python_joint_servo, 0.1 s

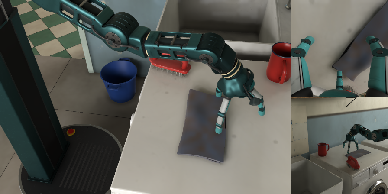R joints 13 60 40 14 -59 160, 724 -125 42, 5 1 -100, -100 -7 -5, 148, tips 0 -81 153, 73 42 152, -73 42 152. Torso joints 615. Camera 672 -850 807, -20 68 -70, 97 22 -7
arm.servo_j([0.230, 1.048, 0.692, 0.242, -1.027, 2.794])
arm.gripper.move(0.148)
arm.move_thumb(0.000, -0.081, 0.153)
arm.move_index(0.073, 0.042, 0.152)
arm.move_middle(-0.073, 0.042, 0.152)
torso.move(0.615)

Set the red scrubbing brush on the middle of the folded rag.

arm.servo_j([0.230, 1.048, 0.693, 0.242, -1.028, 2.794])
torso.move(0.617)
